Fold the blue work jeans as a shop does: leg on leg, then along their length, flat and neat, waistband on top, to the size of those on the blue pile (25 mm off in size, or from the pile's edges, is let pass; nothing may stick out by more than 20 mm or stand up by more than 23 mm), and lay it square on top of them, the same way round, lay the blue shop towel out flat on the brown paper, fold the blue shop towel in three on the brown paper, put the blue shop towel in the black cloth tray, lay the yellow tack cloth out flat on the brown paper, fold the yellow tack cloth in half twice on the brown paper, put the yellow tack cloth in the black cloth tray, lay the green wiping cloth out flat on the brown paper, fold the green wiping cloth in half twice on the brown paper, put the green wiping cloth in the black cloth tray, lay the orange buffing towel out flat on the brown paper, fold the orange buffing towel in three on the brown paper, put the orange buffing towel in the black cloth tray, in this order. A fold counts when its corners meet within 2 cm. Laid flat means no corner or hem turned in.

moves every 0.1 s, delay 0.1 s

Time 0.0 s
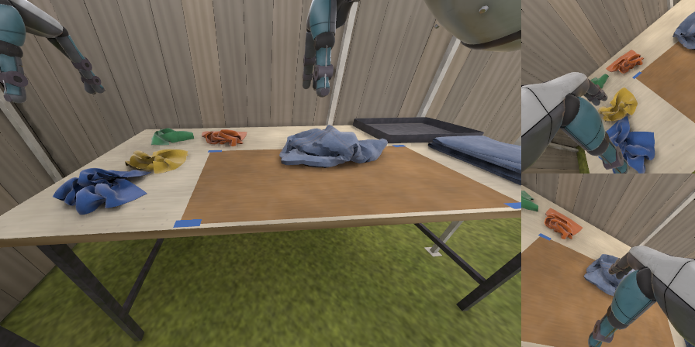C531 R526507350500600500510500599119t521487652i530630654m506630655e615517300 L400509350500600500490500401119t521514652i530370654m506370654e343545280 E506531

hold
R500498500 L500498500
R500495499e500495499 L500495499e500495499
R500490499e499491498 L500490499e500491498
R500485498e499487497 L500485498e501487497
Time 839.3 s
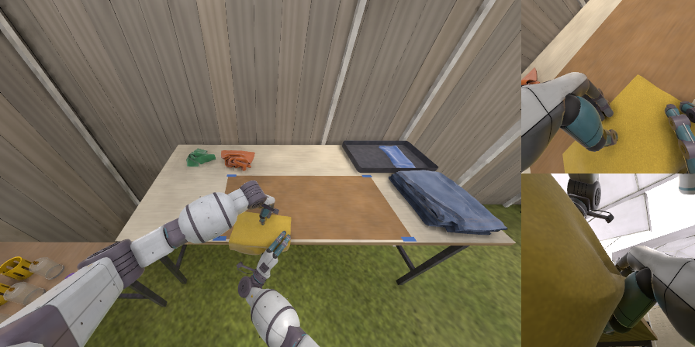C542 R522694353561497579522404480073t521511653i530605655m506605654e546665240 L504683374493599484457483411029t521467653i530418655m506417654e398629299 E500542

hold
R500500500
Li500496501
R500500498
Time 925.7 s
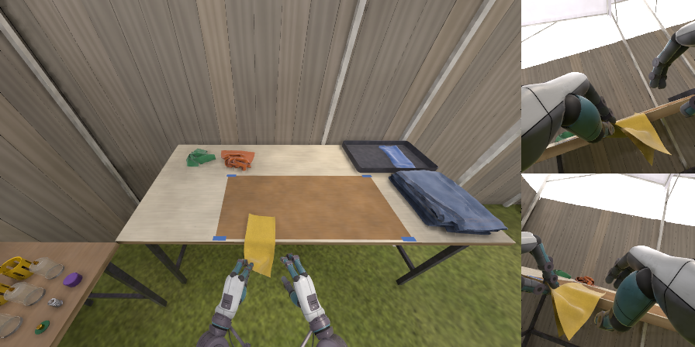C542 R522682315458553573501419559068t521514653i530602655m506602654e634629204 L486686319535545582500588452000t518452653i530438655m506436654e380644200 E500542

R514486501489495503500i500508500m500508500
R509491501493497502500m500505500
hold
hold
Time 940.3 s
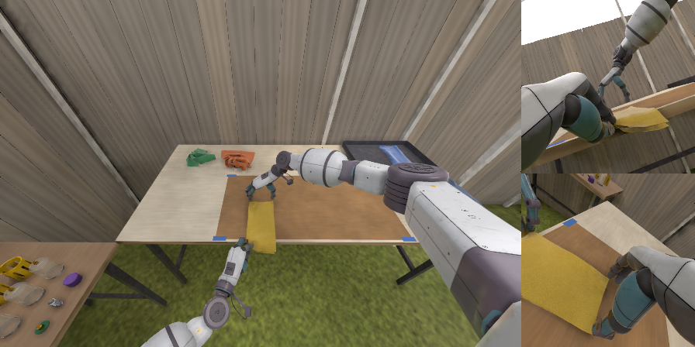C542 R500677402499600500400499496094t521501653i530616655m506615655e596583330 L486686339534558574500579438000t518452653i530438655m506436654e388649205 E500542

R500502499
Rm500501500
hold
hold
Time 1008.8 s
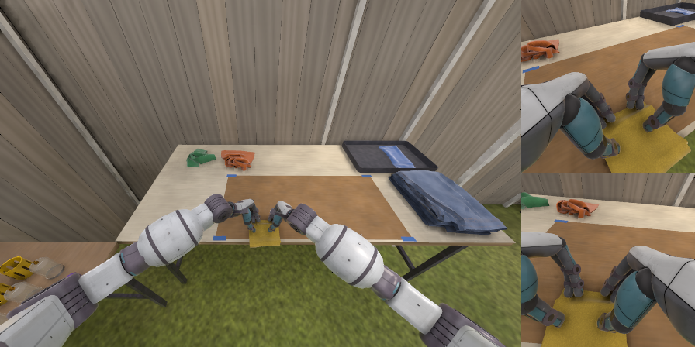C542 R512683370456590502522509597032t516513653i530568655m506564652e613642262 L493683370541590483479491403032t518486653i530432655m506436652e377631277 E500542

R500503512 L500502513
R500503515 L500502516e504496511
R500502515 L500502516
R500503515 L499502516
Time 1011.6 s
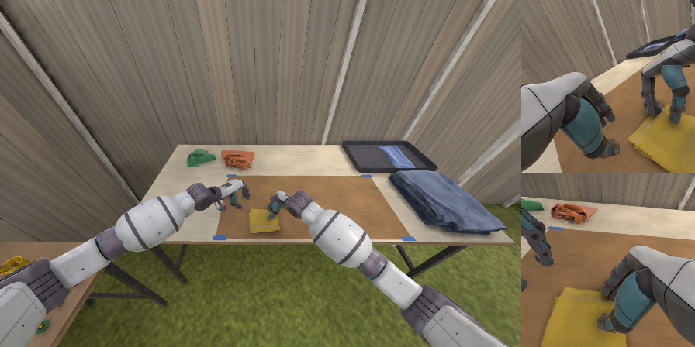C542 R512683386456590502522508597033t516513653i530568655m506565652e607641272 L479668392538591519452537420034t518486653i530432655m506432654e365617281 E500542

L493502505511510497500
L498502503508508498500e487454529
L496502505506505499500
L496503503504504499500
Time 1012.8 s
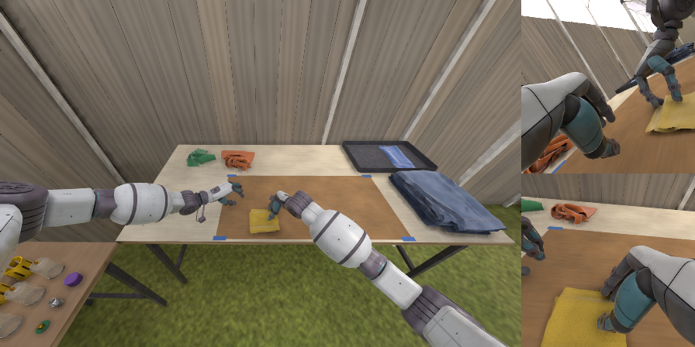C542 R512683386456590502522508597033t516513653i530568655m506565652e608641272 L471671398558574535439568459034t518486653i530432655m506432654e364578308 E500542

L498507503503505496500
L500502501
hold
hold
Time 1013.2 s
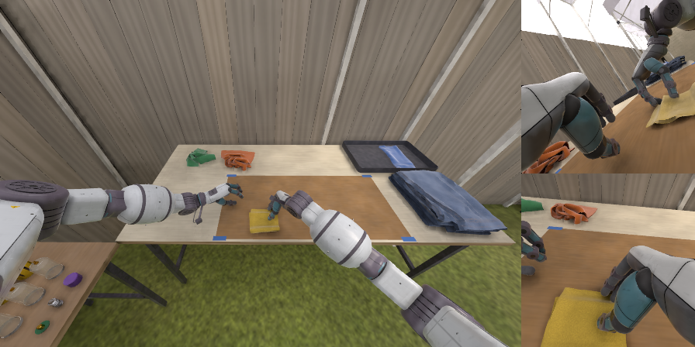C542 R512683386456590502522508597033t516513653i530568655m506564652e607641272 L470674399566567534441574469034t518486653i530432655m506432654e369581311 E500542

R500503498503500500500
R499504498506500499500 L500501501
R499504497507500498500
R499504497508500498500
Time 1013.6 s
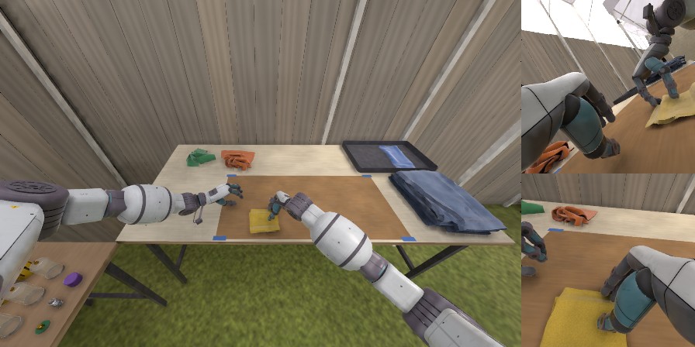C542 R512683386457590506522504598033t516513653i530568655m506565652e608642270 L471674399566567534441574469034t518486653i530432655m506432654e369581311 E500542

R500504498508500499500
R500503498508500499500
R500503498508500499500e501504489
R499502498508500498500
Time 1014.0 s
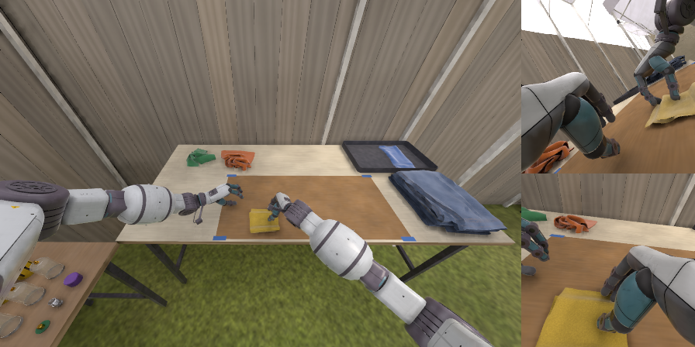C542 R512683385459590517521492597033t517513653i530568655m506565653e607644265 L471674399566567534441574469034t518486653i530432655m506432654e369581311 E500542

R499502498508500498500
R499502498507500499500
R499503499505500499500
hold
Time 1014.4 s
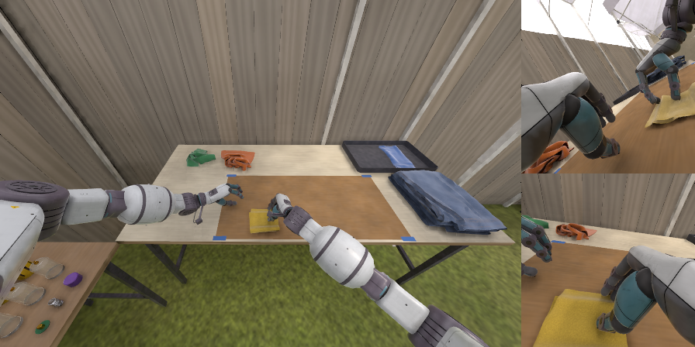C542 R512682385461588525521482596035t518513653i530568655m506568654e608645261 L471674399566567534441574469034t518486653i530432655m506432654e369581311 E500542

hold
Ri500506501m500506500
hold
Ri500506500
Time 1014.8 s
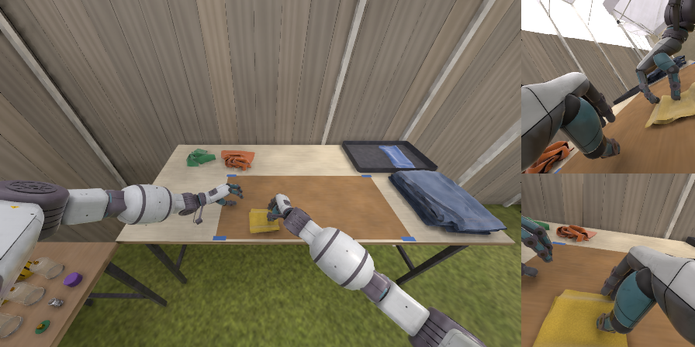C542 R512682385461588527521480596038t518513653i530570655m506571654e608645261 L471674399566567534441574469034t518486653i530432655m506432654e369581311 E500542

Ri500505500
Ri500502499
Ri500500499
hold
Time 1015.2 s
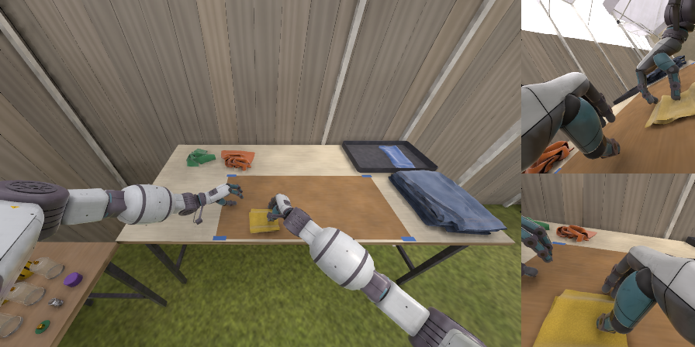C542 R512682385461588527521480596042t518513653i530575655m506574655e608645261 L471674399566567534441574469034t518486653i530432655m506432654e369581311 E500542

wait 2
R500505501499500500500
R500506502496500501500
R500506502495500501500
R499506502494500501500
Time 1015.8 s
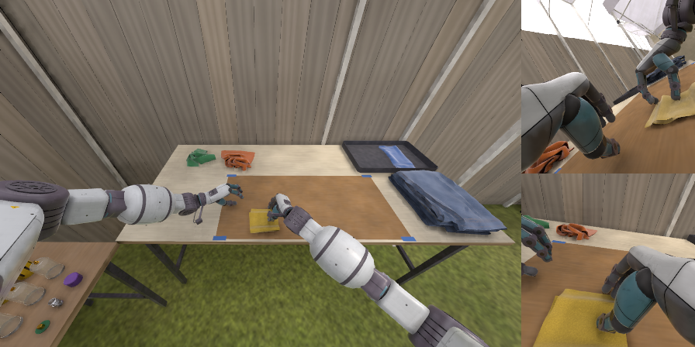C542 R512682385460589523521484596041t518513653i530574654m506574655e608645262 L471674399566567535441574469034t518486653i530432655m506432654e369581311 E500542

R499506502494500501500
R500505501495500501500
R500505500
hold
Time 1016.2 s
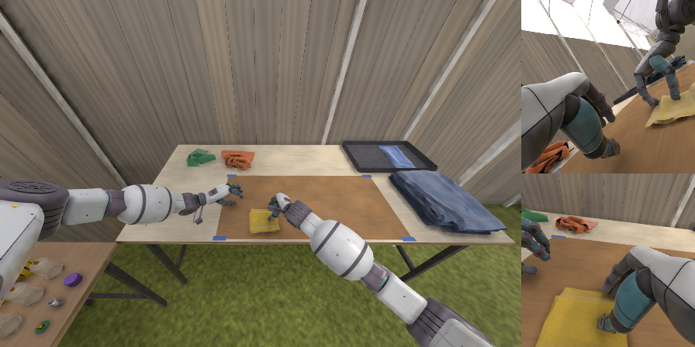C542 R512683385459590515521493598041t517513653i530574654m506574654e608643266 L471674399566567534441574469034t518486653i530432655m506432654e369581311 E500542

R499504499499500500500
hold
hold
Ri500507500m500508501
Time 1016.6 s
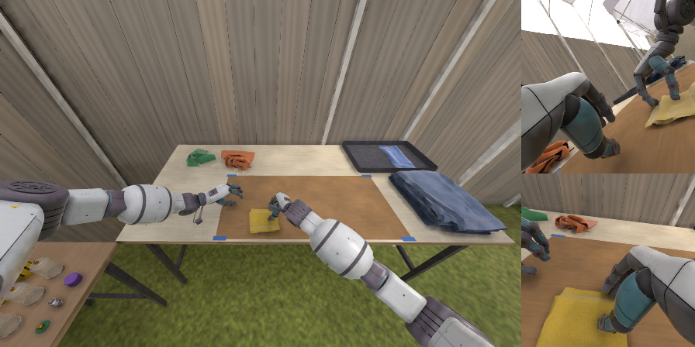C542 R512683385459590515521493598041t517513653i530574654m506574654e608643266 L471674399566567534441574469034t518486653i530432655m506432654e369581311 E500542

Ri499506500m500507500
R500504499i499506500m500507500
Ri500508500m500509501
Ri500508500m500509501
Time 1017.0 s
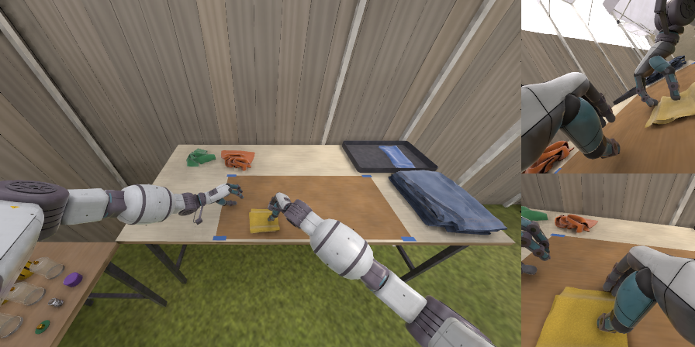C542 R512683385459590515521494598046t517514653i529581654m506579653e608643266 L471674399566567534441574469034t518486653i530432655m506432654e369581311 E500542

Ri501509500m500510501
Rm500508501
hold
hold
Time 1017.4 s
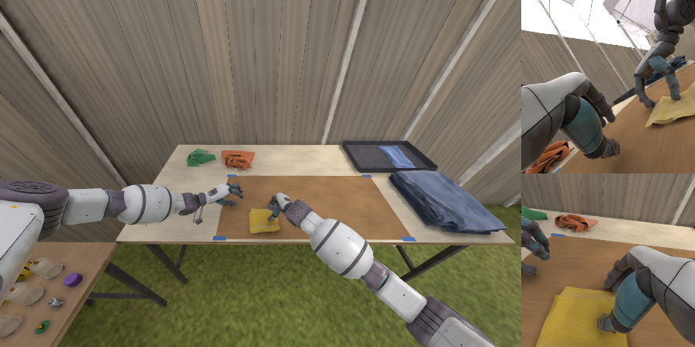C542 R512683385459590514521494598057t517514653i530590654m506590654e608643266 L471674399566567534441574469034t518486653i530432655m506432654e369581311 E500542

hold
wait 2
R501488499t505505500i500508500m500508500
R504475498501500499500t506505500m500509500e510493503
R515474493504498497500t505504500
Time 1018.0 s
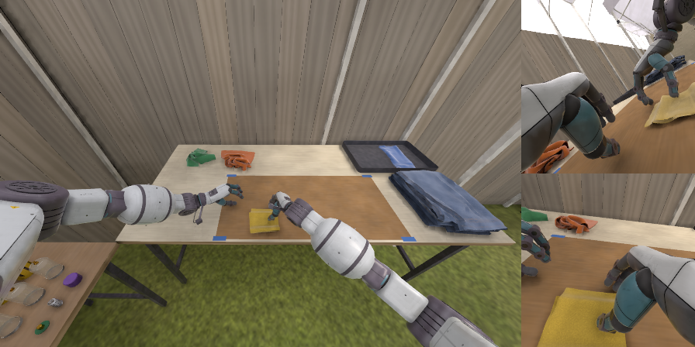C542 R512679384459590514521494598059t519515653i530595654m506595654e609643266 L471674399566567534441574469034t518486653i530432655m506432654e369581311 E500542

R526483487505495495500t501500500
R532488484505494494500
R532487484505494494500
R531488484505495494500e534477485
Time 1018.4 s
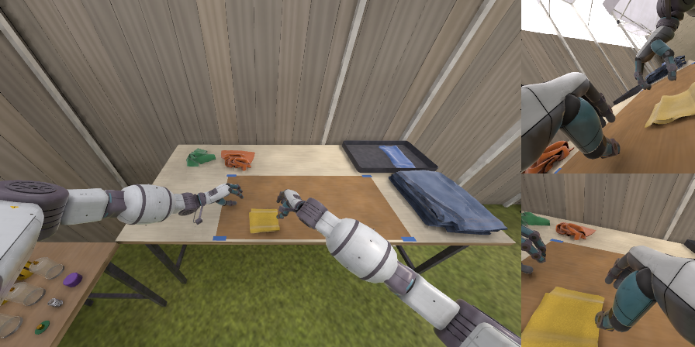C542 R523671379465592519513485598062t522517653i530599654m506600654e620636263 L470674399566567534441574469034t518486653i530432655m506432654e368581311 E500542

R531487485505495494500
R531487485505494494500
R532489484505494494500
R533491483506496496500
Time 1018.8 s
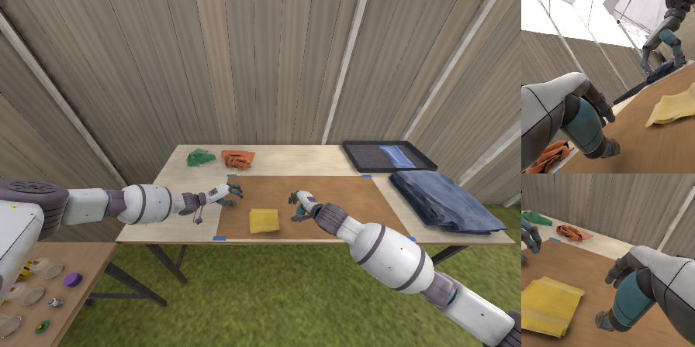C542 R538666373472593524503476597062t522517653i530599654m506600654e635626255 L471674399566567534441574469034t518486653i530432655m506432654e369581311 E500542

R534495482506498499500
R534496482507499501500
R534497482508499502500e524474464
R534498481508499502500
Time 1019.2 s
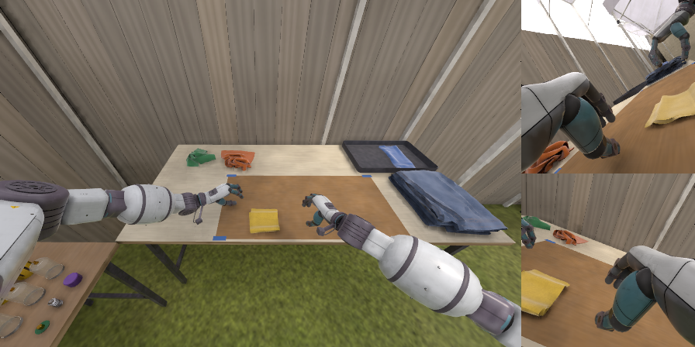C542 R552663365473590533500466594062t522517653i530599654m506600654e647615242 L471674399566567534441574469034t518486653i530432655m506432654e369581311 E500542

R534498481507499502500
R532499481507499502500e514480464
R530498483507499502500e511482466
R529498484507500502500
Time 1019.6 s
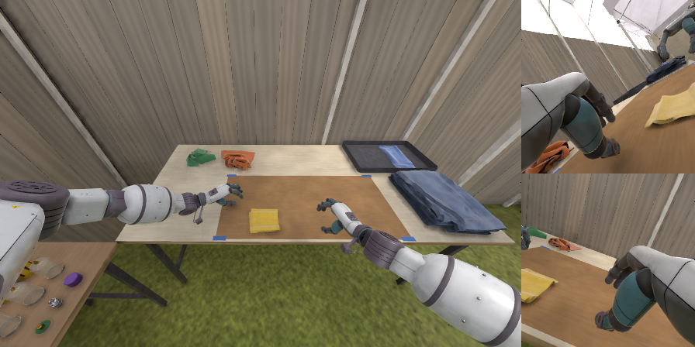C542 R567661357470585542499455589062t522517653i530599654m506600654e655604226 L470674399566567534441574469034t518486653i530432655m506432654e369581311 E500542

R529497485507500502500
R530498483507500502500
R532498483507500502500
R528500485506500502500
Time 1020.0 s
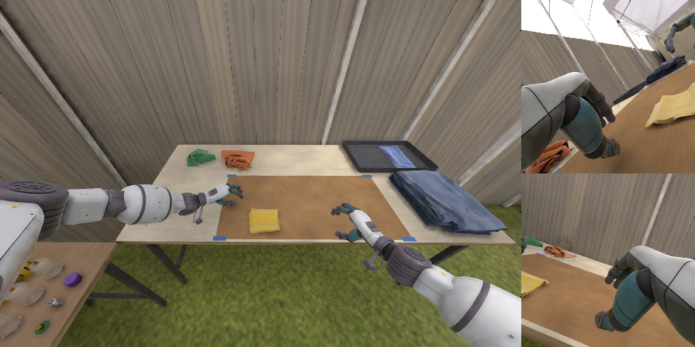C542 R579659350467580551500446584062t522517653i530599654m506600654e655602208 L471674399566567534441574469034t518486653i530432655m506432654e369581311 E500542

R516501492
R505501499501501500500
R501501502
hold
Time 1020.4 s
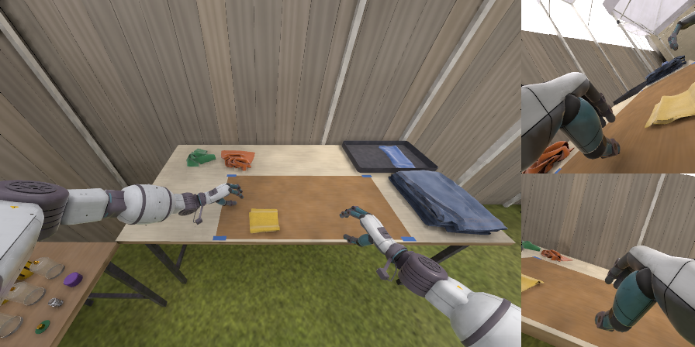C542 R585659348466577554500443582062t522517653i530599654m506600654e651605197 L471674399566567535441574469034t518486653i530432655m506432654e368581311 E500542

R500501500500500500500
R500500499 L501499499t503481500i500489500m500487500
L507496496499503504500t503483500i500481501
L513493492497506509500t503489500i500482500m500487500
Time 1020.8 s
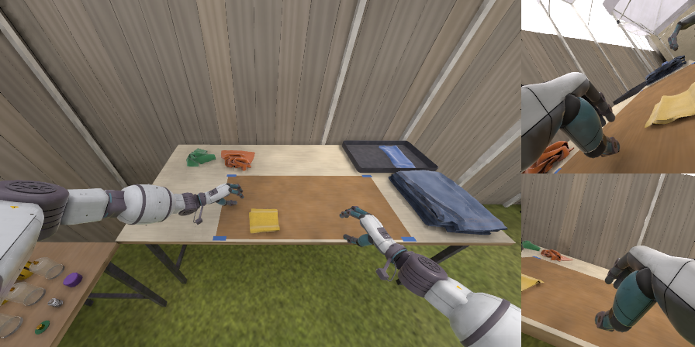C542 R585659347466577554500443582062t522517653i530599654m506600654e651605197 L471674399565568534440574469031t520478654i530427655m506426654e369581311 E500542

L516490491496508512500t501502499i500485499m500486500e506465516
L517491489495508513500t500509499i500489499m500485500
L517491489495508512500t500511500i500488500m500485501e510466517
L516492489494509512500t500512500i500488500m500487500e512469516
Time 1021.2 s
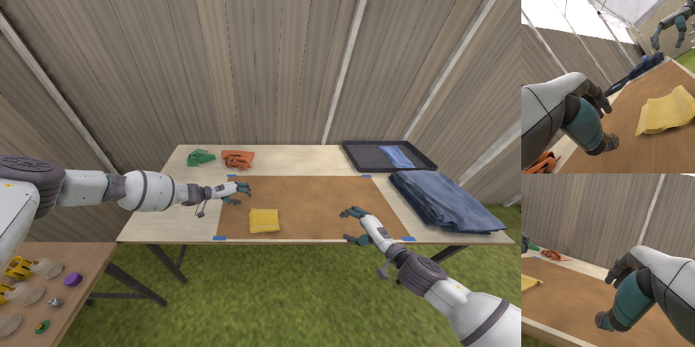C542 R585659348466577554500443582062t522517653i530599654m506600654e651605197 L478671394556580523425560473048t521477653i530408654m506408654e370569317 E500542

L516491489495509512500t500512500i500489500m500489500
L516490490495508512500t500511500i500489500m500489500e518466517
L518496487496509513500t500510500i500490500m500490500e521471518
L518501486497509513500
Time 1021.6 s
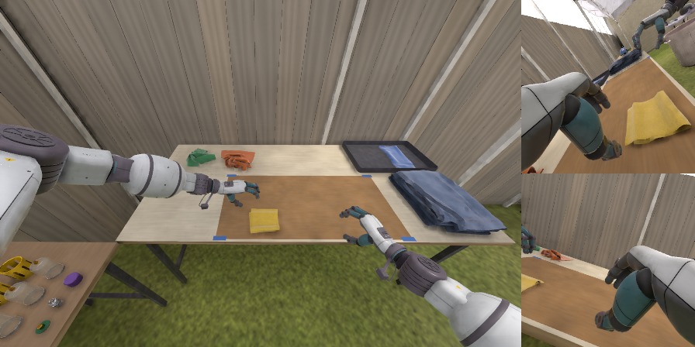C542 R585659348466577554500443582062t522517653i530599654m506600654e651605197 L484668389543590511413544479077t521491653i530393655m505393655e377556324 E500542

L518504485498509512500e528477518
L519505486499510512500e529480517
L519507485499510512500
L518508483499509512500e537478518
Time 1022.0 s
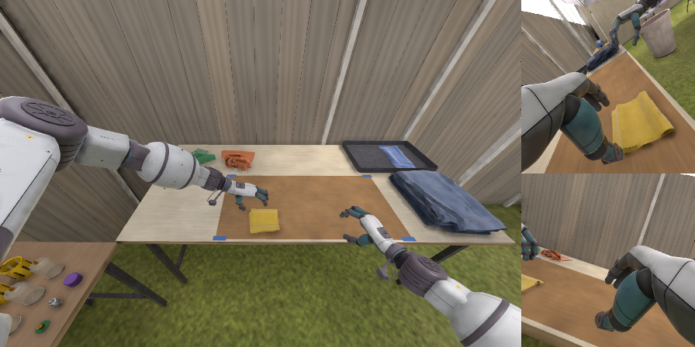C542 R585659348466577554500443582062t522517653i530599654m506600654e651605197 L492670382527596505404527492086t521495653i530389655m505388654e388546331 E500542

L519505485499509512500
L519507484499510512500e546477517
L519508483499510512500
L518507484499509512500e543484512
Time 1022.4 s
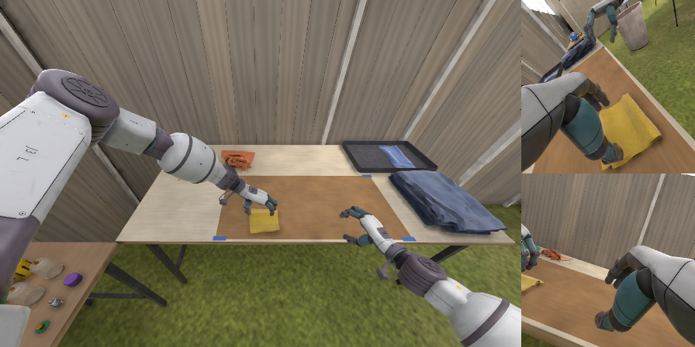C542 R585659347466577554500443582062t522517653i530599654m506600654e651605197 L499674374510600501401510506086t521495653i530388655m505388654e405537338 E500542

L512503491500506508500
hold
hold
hold
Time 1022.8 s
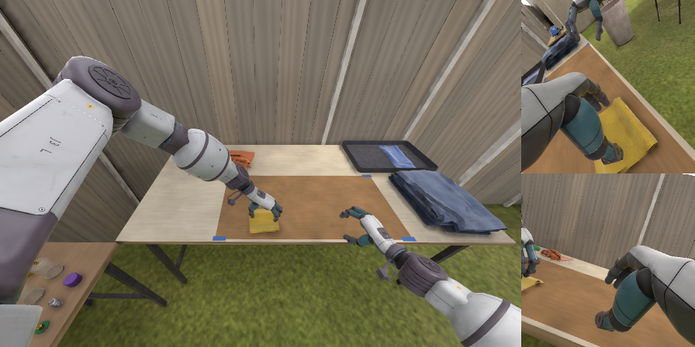C542 R585659347466577554500443582062t522517653i530599654m506600654e651605197 L502675371500600501401500513086t521495653i530388655m505388654e417533342 E500542

hold
hold
L501499500
L501499500
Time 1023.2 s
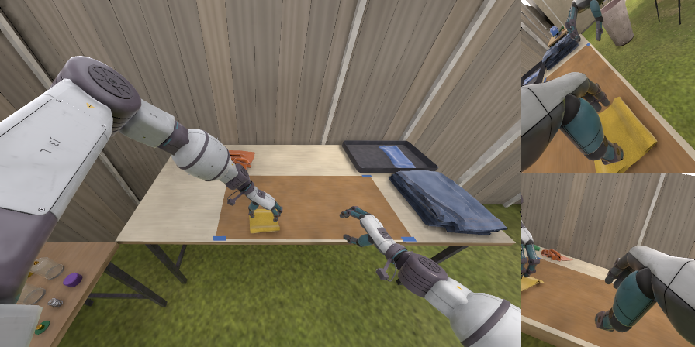C542 R585659347466577554500443582062t522517653i530599654m506600654e651605197 L502675371501600500401501513086t521495653i530388655m505388654e417533342 E500542

hold
hold
L500504500
L500509500
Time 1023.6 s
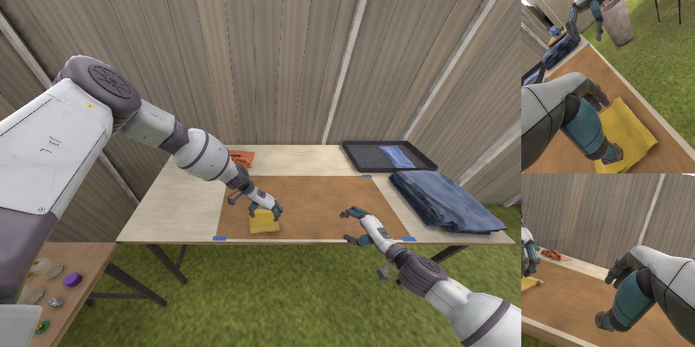C542 R585659347466577554500443582062t522517653i530599654m506600654e651605197 L503675371501600500401501513086t521495653i530388655m505388654e417533342 E500542

L500512500
L500511501
L500510500
L500511499
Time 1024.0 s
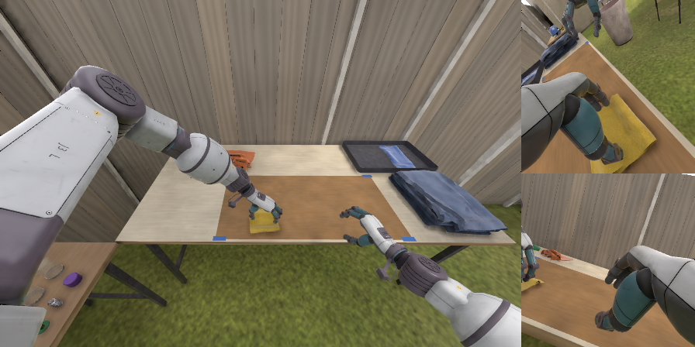C542 R585659347466577554500443582062t522517653i530599654m506600654e651605197 L503680371501600500401501513086t521495653i530388655m505388654e418537342 E500542

R500500500 L500511500
L499510500
L499507500
hold
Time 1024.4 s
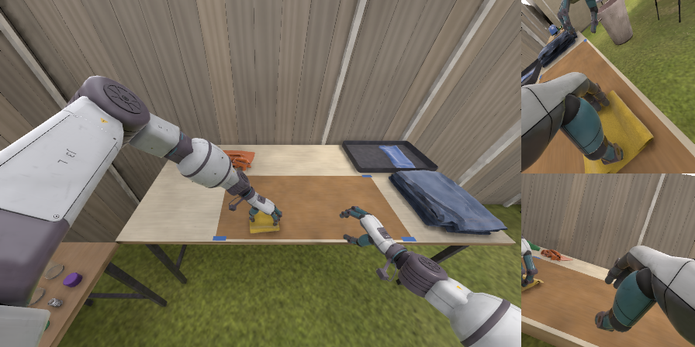C542 R585659347466577554500443582062t522517653i530599654m506600654e651605197 L503684371501600500401501513087t521495653i530388655m505388654e418541342 E500542

hold
Lt500501500
L500502500500499500500
L500502501500494500500
L499502502500489501500m501500500
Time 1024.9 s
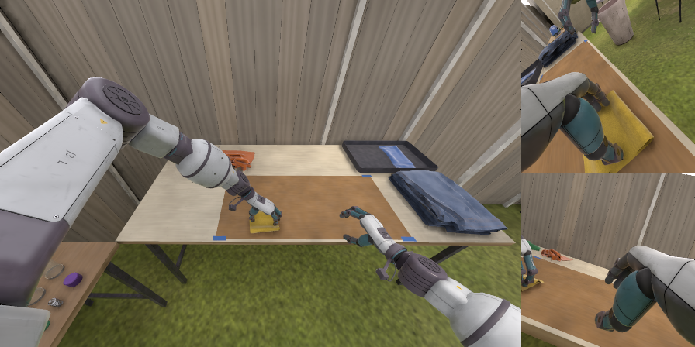C542 R585659348466577554500443582062t522517653i530599654m506600654e651605197 L503684371501600500401501512087t521496653i530388655m506388654e417541342 E500542

L499502503500487501500t501500500
L499502503500486500500
L499502503500486500500t501500500m500500501
L499501504500486500500t502500500
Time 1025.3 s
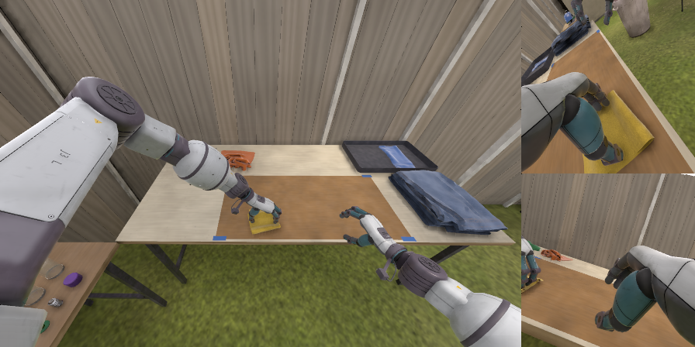C542 R585659348466577554500443582062t522517653i530599654m506600654e651605197 L503684372501600500400501494088t521496653i530388655m507388654e415541342 E500542

L500501503500486500500m499500501
L500502503500486501500
L500502503500486501500t501499500
L499502503501486501500i499500500
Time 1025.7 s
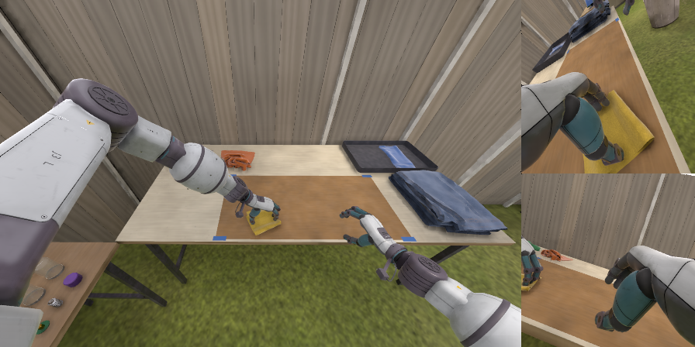C542 R585659348466577554500443582062t522517653i530599654m506600654e651605197 L503684373501600500404501474087t522496653i530388655m506388655e412542341 E500542

L499502503500486501500t499500500
L499502503500486500500
L499502504500486500500m499500500
L499502503500486501500
